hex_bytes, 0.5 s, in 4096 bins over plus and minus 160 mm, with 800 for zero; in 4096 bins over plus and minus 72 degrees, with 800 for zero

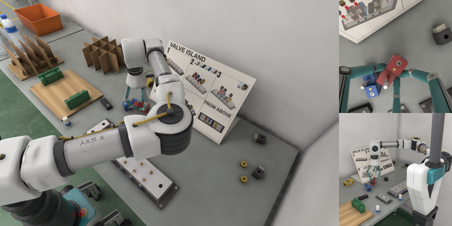R -118 642 597, 0 100 1, -22 1 -98, 19, tips 0 -28 199, 1 8 197, -7 8 196. Base. Camera 696, 2 75 66, 100 -2 0

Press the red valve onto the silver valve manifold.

842AFE6167FE7FD646E2E8008008008417DE80D7CC7F880E800800800
